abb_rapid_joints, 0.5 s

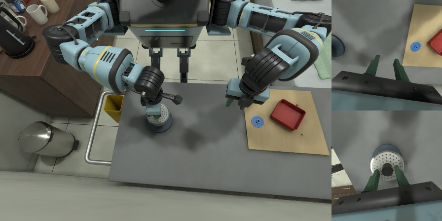R joints 143 13 -101 88 110 -85 158, 512 -19 112, 0 0 -100, 100 5 0, 42. L joints 142 50 -89 100 -75 103 -140, 506 273 174, 0 0 -100, 21 98 0, 40. Torso joints 332. Base. Camera 763 59 709, -39 -6 -92, -5 100 -5
T_ROB_R: MoveAbsJ [142.8,13.4,-101.0,87.5,110.5,-85.3,158.4], vmax, fine, tool0;
T_ROB_R: g_MoveTo 41.9;
T_ROB_L: MoveAbsJ [141.9,50.1,-89.4,100.0,-74.5,103.2,-140.3], vmax, fine, tool0;
T_ROB_L: g_MoveTo 39.9;
Set_torso [332.2];
Set_base [0.0,0.0,0.0];

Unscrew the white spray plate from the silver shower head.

T_ROB_R: MoveAbsJ [142.0,13.3,-101.3,87.6,109.8,-84.7,158.4], vmax, fine, tool0;
